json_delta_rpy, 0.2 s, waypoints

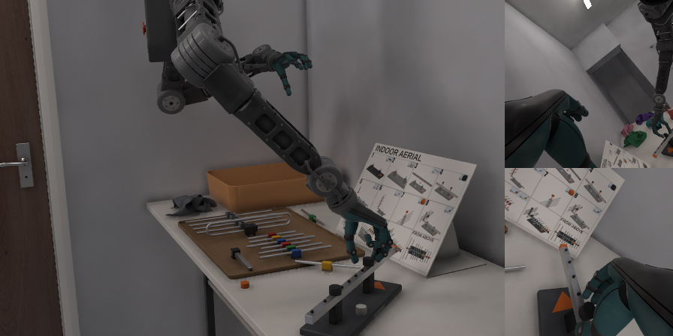R 364 -533 101, 0 -1 -100, 99 12 0, 35, tips 15 21 124, 24 72 125, 6 72 125, -10 40 66. L 359 121 459, 25 -66 -71, -24 67 -70, 96, tips 15 12 123, 21 -106 124, 4 -106 125, -13 -107 122. Base. Camera -70 -1809 579, 14 97 -20, 99 -15 -4

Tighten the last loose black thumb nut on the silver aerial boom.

{"right": {"position": {"x": 1.1, "y": -0.2, "z": 0.0}, "rotation": {"roll": 0.4, "pitch": -0.2, "yaw": 4.5}, "thumb": {"thumb_x": -0.6, "thumb_y": 0.0, "thumb_z": 0.0}, "index": {"index_x": 0.1, "index_y": -0.1, "index_z": 0.0}, "middle": {"middle_x": 0.0, "middle_y": -0.1, "middle_z": -0.1}, "ring": {"ring_x": 0.0, "ring_y": 0.0, "ring_z": 0.1}}, "left": {"position": {"x": -0.1, "y": 0.3, "z": -0.5}}, "base": {"forward": 0.0, "left": 0.1, "turn_left": 0.0}}
